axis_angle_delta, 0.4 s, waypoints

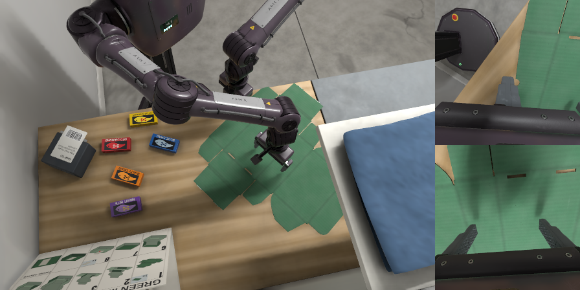R 589 -28 40, 2 0 -100, -100 0 -2, 110. L 357 31 65, -2 0 -100, 100 1 -2, 0. Base. Camera 679 -381 1054, -23 24 -94, 71 71 1

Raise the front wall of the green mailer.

right position: 0.6 0.3 -2.4; rotation: 0.74 -0.66 -0.12 0.2
left position: 0.0 0.0 -3.6; rotation: 0.13 -0.23 -0.96 0.9; gripper: 0.0
base: 0.0 0.0 0.0
